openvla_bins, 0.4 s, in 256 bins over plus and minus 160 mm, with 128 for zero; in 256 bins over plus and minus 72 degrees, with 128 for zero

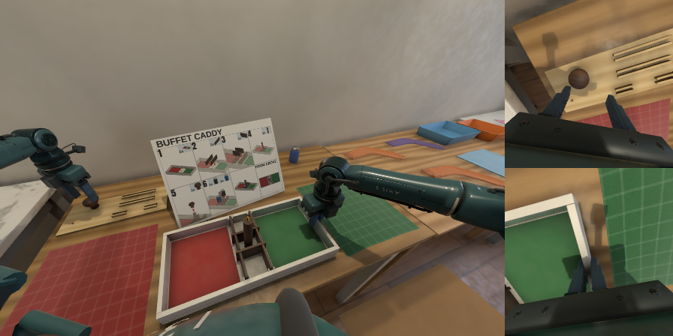R 204 173 547, 0 79 61, 95 -20 25, 10. L -564 94 565, 1 79 61, 98 11 -16, 65. Base. Camera 507, 0 -79 -61

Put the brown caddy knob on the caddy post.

128 128 128 128 128 128 0 113 136 149 128 128 128 152 128 128 128
